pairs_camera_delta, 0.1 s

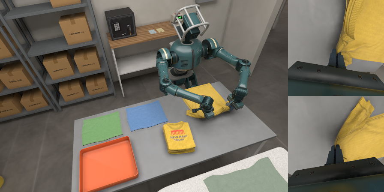R 455 149 1197, 27 52 81, -33 -74 59, 3. L 651 94 1230, 10 58 81, -32 -75 58, 3. Base. Camera 1818, -9 -73 -68

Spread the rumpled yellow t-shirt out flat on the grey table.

R: position x=+5 y=+14 z=-4 rotation rx=+1.3 ry=-1.3 rz=+0.5 grip=-2 | L: position x=+4 y=+14 z=-4 rotation rx=+1.2 ry=-0.6 rz=+0.5 grip=-3
